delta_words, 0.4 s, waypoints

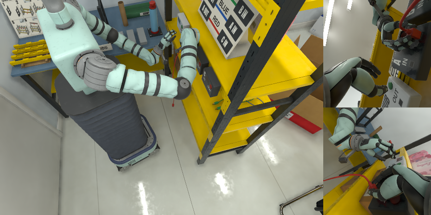R 101 756 819, 20 98 8, -30 -2 96, 10, tips 13 28 104, 18 52 106, 3 51 105. L 43 736 929, 78 -22 58, 3 95 32, 30, tips 13 -18 104, 18 -61 105, 3 -61 105. Base. Camera 1829, -4 86 50, 100 5 0

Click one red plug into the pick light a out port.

R right 6 away 2 tipaway 0 close 10t500519492i500488496m500493497 L right 0 open 1t500500500i500500500m500500500 B500500500
